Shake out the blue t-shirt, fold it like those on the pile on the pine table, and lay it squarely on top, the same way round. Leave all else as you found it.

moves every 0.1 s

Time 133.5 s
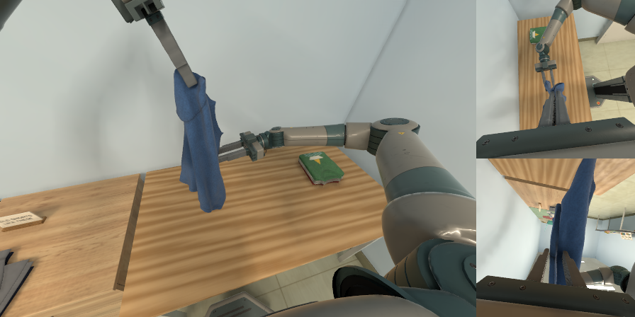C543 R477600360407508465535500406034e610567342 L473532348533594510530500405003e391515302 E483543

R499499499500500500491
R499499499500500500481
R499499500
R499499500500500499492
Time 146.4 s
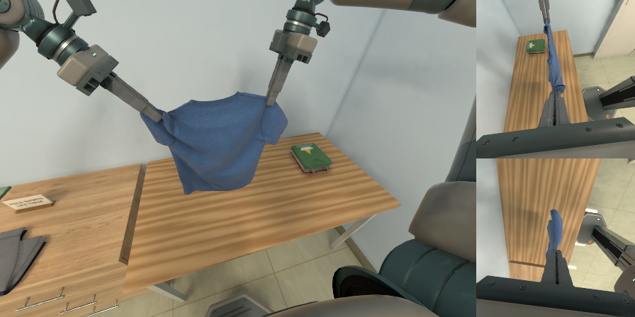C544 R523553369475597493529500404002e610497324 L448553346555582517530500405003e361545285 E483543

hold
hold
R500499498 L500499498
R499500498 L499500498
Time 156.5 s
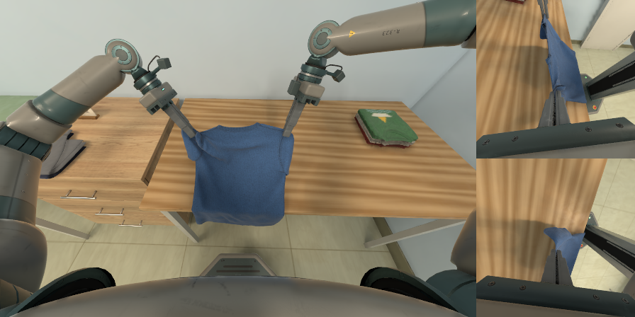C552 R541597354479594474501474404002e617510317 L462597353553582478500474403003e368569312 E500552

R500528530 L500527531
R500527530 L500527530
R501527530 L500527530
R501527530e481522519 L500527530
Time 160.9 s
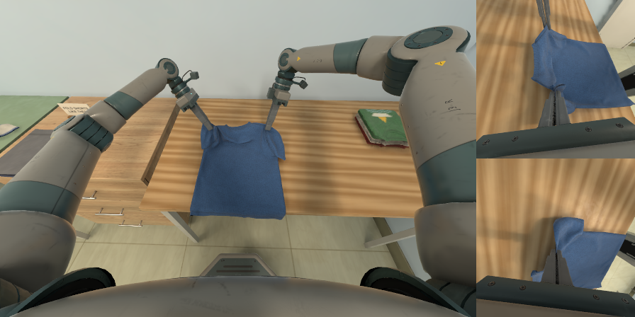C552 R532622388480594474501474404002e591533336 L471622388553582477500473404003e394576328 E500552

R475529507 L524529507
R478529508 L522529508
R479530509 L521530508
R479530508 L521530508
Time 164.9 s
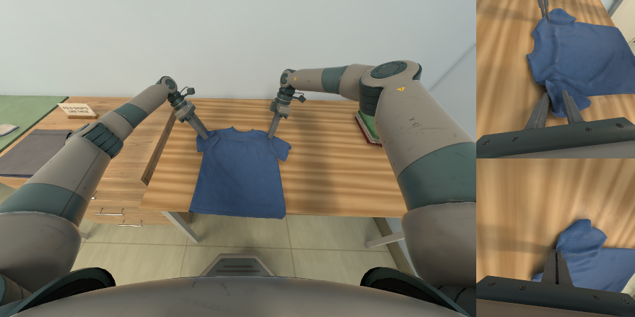C552 R539641395480595475501474403002e587548339 L461639395553582478501474403034e398582328 E500552

L488475504
L485470504501501502503e499479506
L484469502503501507500
L485472499505502513503
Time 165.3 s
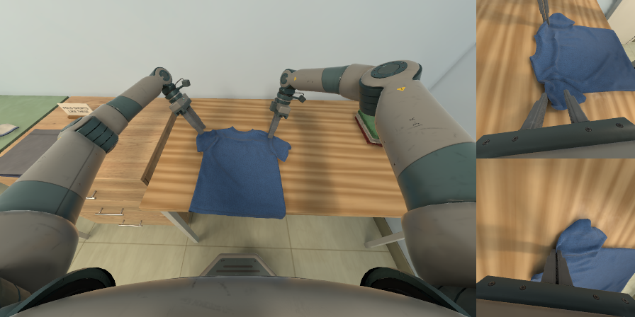C552 R539640395480595475501474403002e587548339 L457630397551583479501475403043e396577329 E500552

L485474496507503517500
L486476493508504519503
L487479489509504519500
L489481487508503518500
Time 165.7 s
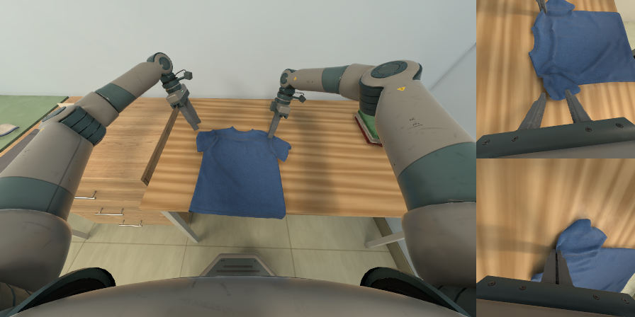C552 R539640395480595475501474403002e587548339 L452623395533593485501484401049e392569329 E500552

L491486486507503515500
L495490488505502512500
L497494492
L499496495501501504500
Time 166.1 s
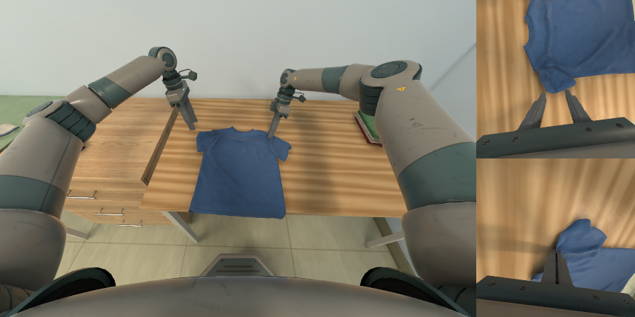C552 R539640395480595475501474403002e587548339 L450619392518598491501491400049e389565328 E500552

L500498498
hold
hold
hold
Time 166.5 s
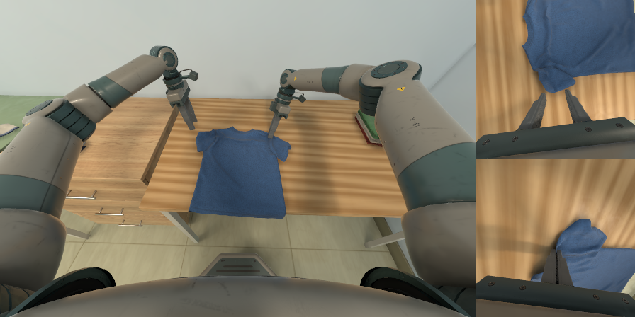C552 R539640395480595475501474403002e587548339 L450619392517598491500491400049e389565328 E500552

hold
L502499500
hold
hold
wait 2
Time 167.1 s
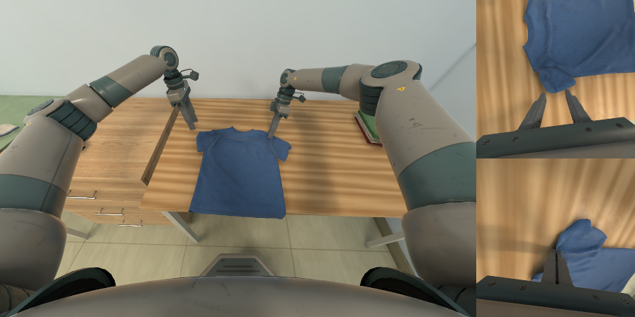C552 R539640395480595475501474403002e587548339 L450619392517598491500491400049e390565328 E500552

R500498498500500500511
R501496499500500500525
R501494500
R501492501
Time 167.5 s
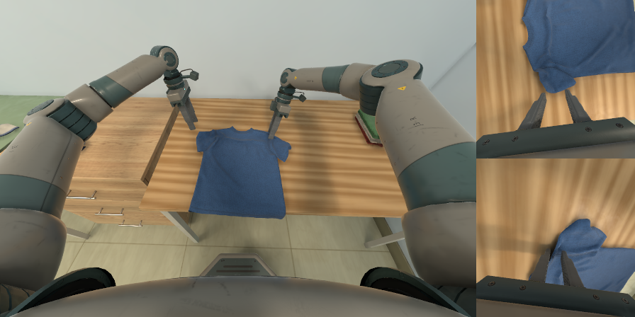C552 R540639396480595475501474403027e587547339 L450619392517598491500491400049e390565328 E500552

R502485502500498500500 L500499499500497500500
R503476503501495500504 L500500499500493501500
R504466503502490500500 L499500500500487501500
R504461502503486500500e493480500 L499501499499483502500
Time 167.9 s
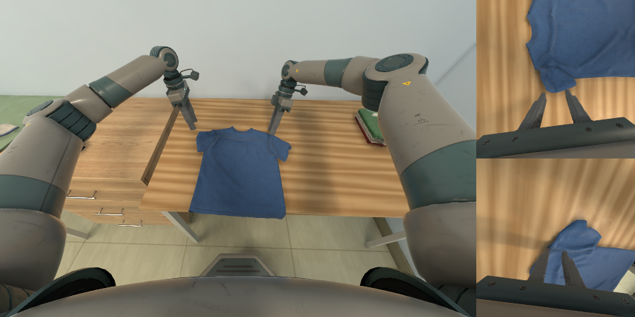C552 R540632397481595475507475403031e587544339 L450619392517598493509491401049e389565328 E500552

R500467496503483500500e493481500 L499501499499480502500
R495475490504481500500e496483500 L500501499499480503500
R489484480504480500500e501483498 L500502500499479503500
R483486473504479500500 L500501500499480503500
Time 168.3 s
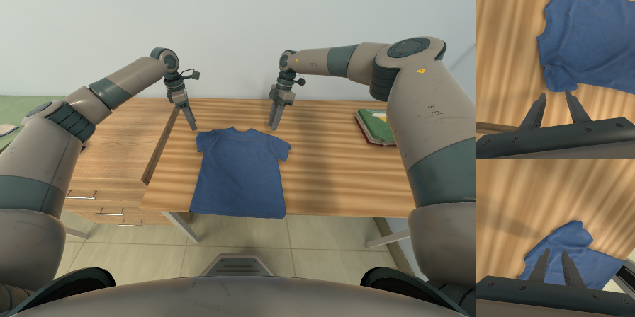C552 R539624394487596475527480406031e587537338 L449620392515599495532490406049e389565328 E500552

R477488464504479500500 L501501499499479502500
R472489458504479500500 L500501499499480502500e501499501
R467490452504479500500 L500502499499479502500
R463491448504480501500 L500502499499480503500
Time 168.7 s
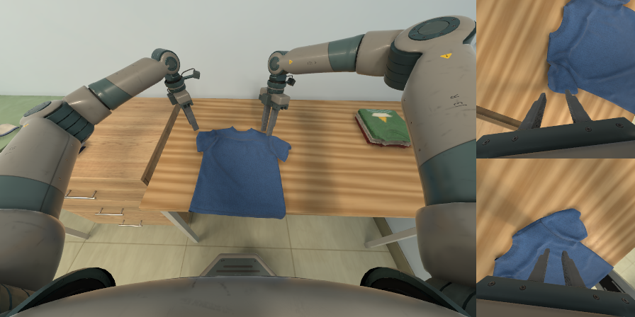C552 R529621380493597478549484414031e590529336 L449621392514599497553490416049e388565328 E500552

R460492445504480501500e492480498 L500502499499479503500
R459494443504480501500 L500502499500480503500
R458495443504479500500 L500502499500479502500
R458496444503479500500 L500502498499480502500
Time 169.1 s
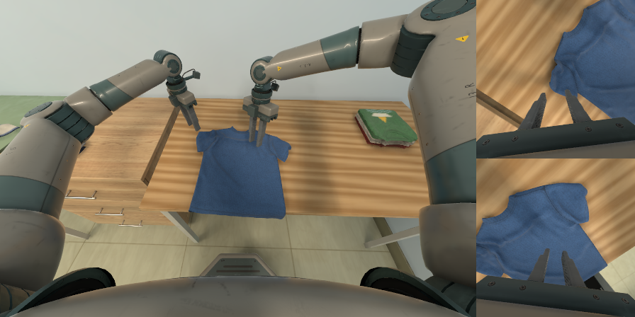C552 R516619363497598482568489427031e587522335 L449622392511599499572492431049e388565328 E500552

R459497448503479500500 L499502499499480502500
R461498451503480501500e471489503 L500502499499480503500
R462499454503481501500 L500503499499480503500
R463500456503482501500 L501502498499481502500
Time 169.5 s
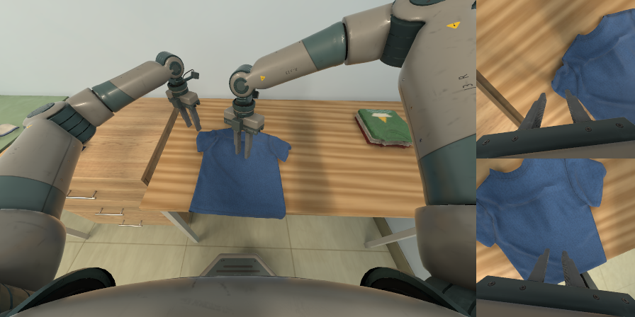C552 R503619347501599485582491444031e578517336 L449623392508600500586493449049e389566328 E500552

R463502457503483500500 L501503498500482502500
R462503458503483500500 L501503499500483502500
R462505459503483500500 L501503499499483502500
R461507459503483501500 L501503499499483502500
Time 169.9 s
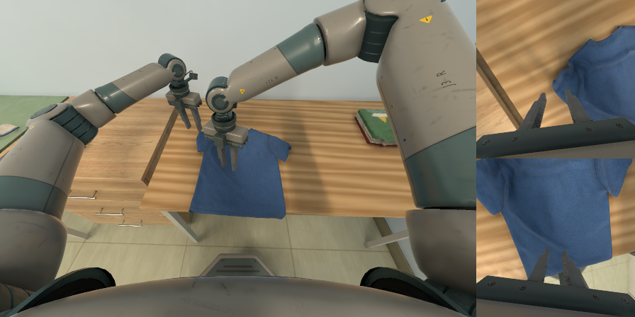C552 R490620334504599490592492461031e566515337 L449624392506600501594494467049e389567328 E500552

R460508459503483501500e452500500 L501503499499482502500
R459510459503483501500 L502504498500482503500
R458511459504483500500 L502504498499482503500
R458513459504483500500 L502504498499483502500
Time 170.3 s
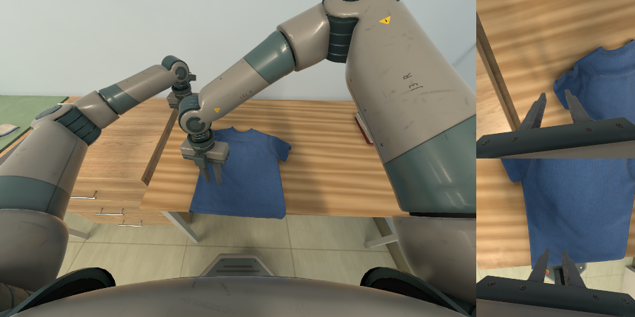C552 R477624321505600494598494479031e549515336 L450626392503600501599497487049e391568329 E500552

R457514460503483501500 L501504498499483502500
R458514462503484501500 L501504498500483502500e505500503
R464513467503486501500 L502503498500486502500
R473510474502490501500 L502502499500489502500
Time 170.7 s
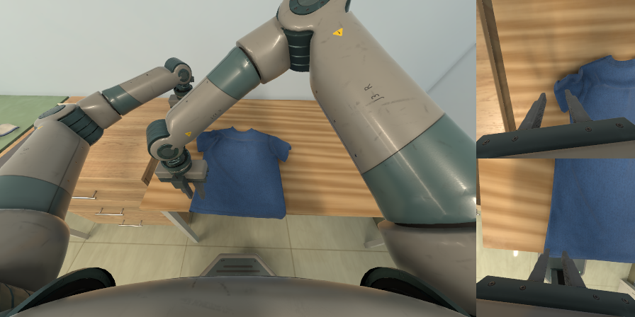C552 R463629309506600499600494496031e531518333 L450628392501600500600499505049e392568329 E500552

R484506484501494501500
hold
L502499499500499500500
hold
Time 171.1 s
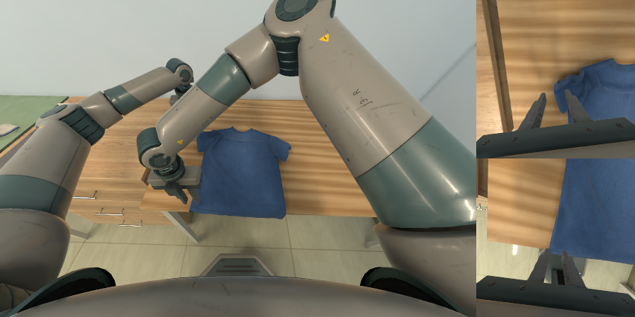C552 R460630306505600499600495500031e525520332 L450628392500600500600500509049e393568329 E500552

hold
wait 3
R503499499
hold
hold
